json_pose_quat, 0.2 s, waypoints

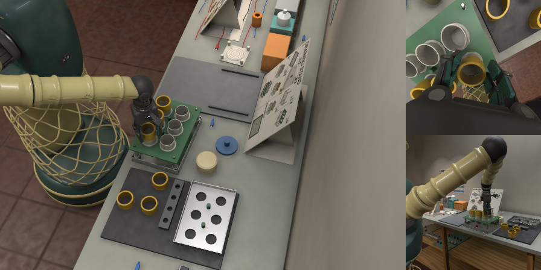R 693 -87 154, 0 0 -100, -51 -86 0, 56. Camera 1346 -692 1354, -33 48 -82, 83 56 -1
{"arm": {"position": [0.693, -0.087, 0.154], "rotation": [0.001, -0.964, 0.267, 0.000], "gripper": 0.056}}

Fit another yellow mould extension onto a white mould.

{"arm": {"position": [0.693, -0.086, 0.148], "gripper": 0.047}}
